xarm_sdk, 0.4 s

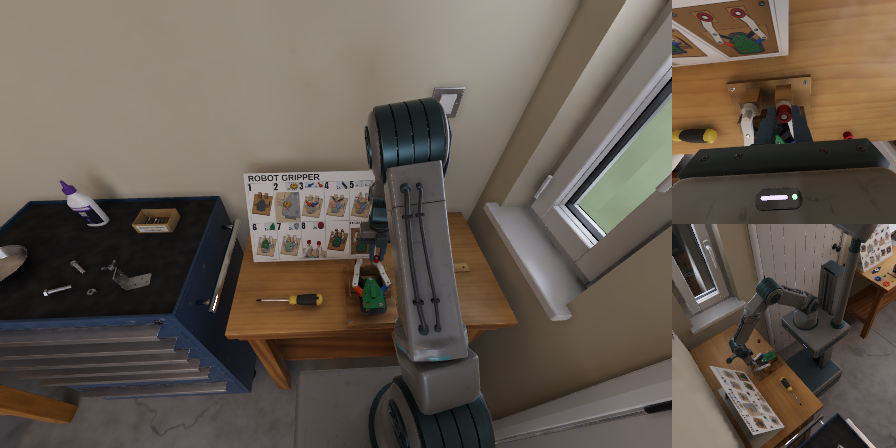R 497 -5 88, -17 1 -99, -1 -100 0, 20. Base. Camera 3 146 770, 68 -3 -73, -5 -100 0
arm.set_servo_cartesian([496.8, -5.1, 88.0, -179.8, 9.8, -0.7])
arm.set_gripper_position(151)
base.move(0.0, 0.0, 0.0)

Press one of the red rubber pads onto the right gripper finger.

arm.set_servo_cartesian([496.8, -5.0, 87.7, -179.8, 9.7, -0.6])
arm.set_gripper_position(267)
base.move(0.0, 0.1, 0.0)
